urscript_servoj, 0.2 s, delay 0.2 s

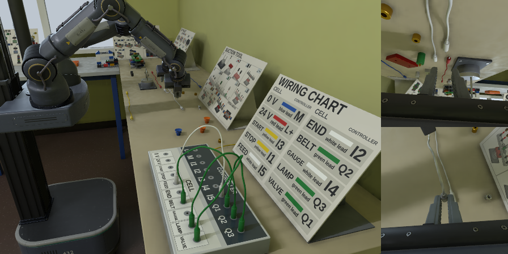R joints -3 53 -10 80 32 47 -105, 585 -96 862, 11 57 -82, 98 -17 1, 11. L joints 1 73 30 66 -87 100 -38, 578 204 855, -2 73 -69, -100 -2 0, 26. Torso joints 505. Base. Camera 337 -1306 1267, 22 88 -42, 97 -25 0
servoj([-0.0581, 0.9177, -0.1687, 1.3944, 0.5579, 0.8133, -1.8411]) # right
rq_move(230) # right
servoj([0.0183, 1.2667, 0.5254, 1.1575, -1.5149, 1.7405, -0.6707]) # left
rq_move(196) # left
set_torso([0.505])
set_base([0.000, 0.000, 0.0000])

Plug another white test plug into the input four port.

servoj([0.0041, 0.9193, -0.1113, 1.3977, 0.6064, 0.8250, -1.8980]) # right
rq_move(255) # right
servoj([-0.0078, 1.3036, 0.4933, 1.1283, -1.5336, 1.7622, -0.6637]) # left
set_base([0.000, 0.000, -0.0001])
